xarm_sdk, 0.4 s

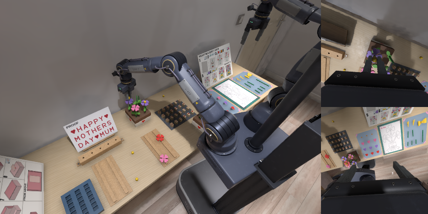R 402 -251 522, 0 0 -100, 0 -100 0, 110. L 578 458 195, 0 0 -100, 45 -89 0, 15. Base. Camera -189 653 924, 60 -34 -73, -45 -89 4
right.set_servo_cartesian([401.5, -251.1, 521.8, 179.9, 0.1, 0.0])
right.set_gripper_position(850)
left.set_servo_cartesian([578.5, 457.7, 195.2, 179.9, 0.0, 26.7])
left.set_gripper_position(113)
base.move(0.0, 0.0, 0.0)

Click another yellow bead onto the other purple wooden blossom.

right.set_servo_cartesian([401.4, -251.2, 521.9, 179.9, 0.1, 0.0])
left.set_servo_cartesian([577.2, 457.9, 185.0, 179.9, 0.0, 26.7])
left.set_gripper_position(0)
